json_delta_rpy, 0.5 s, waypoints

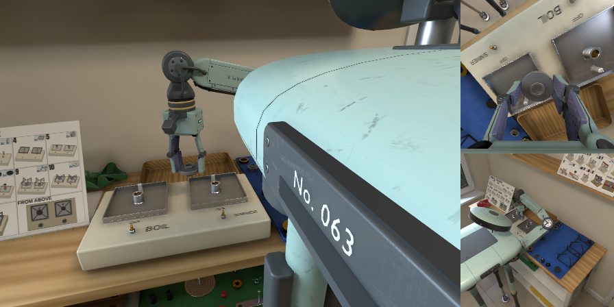R 531 259 164, 0 -1 -100, 42 91 -1, 56. Base. Camera -74 233 443, 91 -13 -39, -15 -99 -4

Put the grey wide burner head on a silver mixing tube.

{"arm": {"position": {"x": 4.2, "y": 113.6, "z": -6.2}, "rotation": {"roll": 0.5, "pitch": -0.2, "yaw": 23.8}, "grip": 0.43}, "base": {"forward": -0.1, "left": 0.0, "turn_left": 0.0}}
